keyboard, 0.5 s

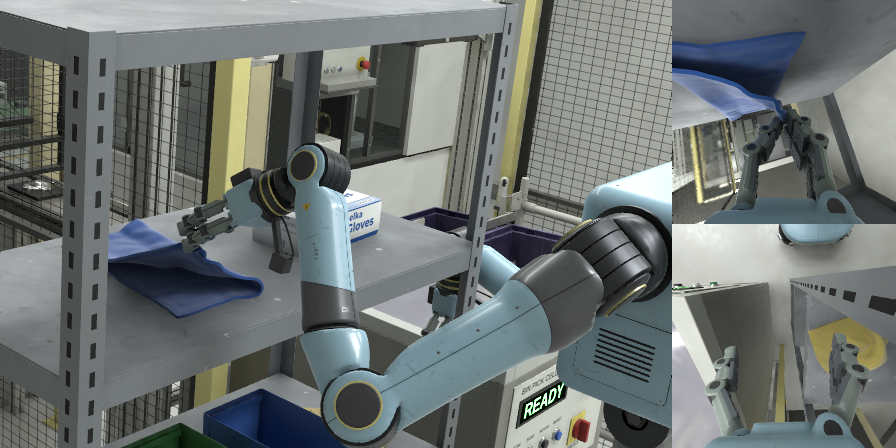R 302 905 2001, 0 100 0, -64 0 -77, 104. L -156 530 1501, -75 58 32, -55 -28 -79, 2. Camera 2004, 3 31 95, 100 -10 0

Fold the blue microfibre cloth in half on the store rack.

L> a13 f42 s29 k2 e1 l3 x2
